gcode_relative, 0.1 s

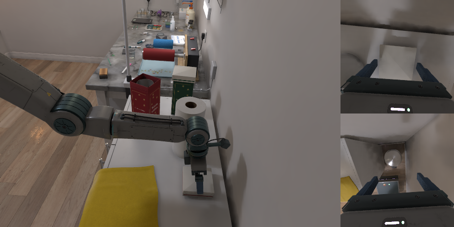R 724 -240 224, 0 0 -100, 0 -100 0, 110. L 781 269 49, 16 0 -99, 0 -100 0, 110. Camera 671 -225 687, -1 80 -60, 100 5 5

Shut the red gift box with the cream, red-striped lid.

T2 G91 G1 X-0.5 Y0.9 Z-2.5
